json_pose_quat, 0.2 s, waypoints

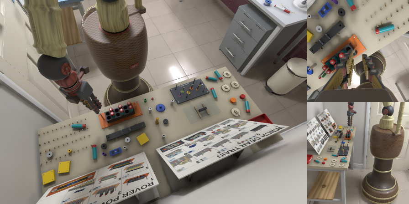R 407 -323 134, 4 9 -99, -74 -67 -9, 23. Base. Camera 812 -298 774, -38 29 -88, 57 82 2
{"arm": {"position": [0.407, -0.323, 0.134], "rotation": [0.050, -0.914, 0.403, 0.001], "gripper": 0.023}, "base": [0.000, 0.000, 0.000]}

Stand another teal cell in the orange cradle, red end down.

{"arm": {"position": [0.400, -0.358, 0.133], "rotation": [0.077, -0.818, 0.570, 0.010]}}
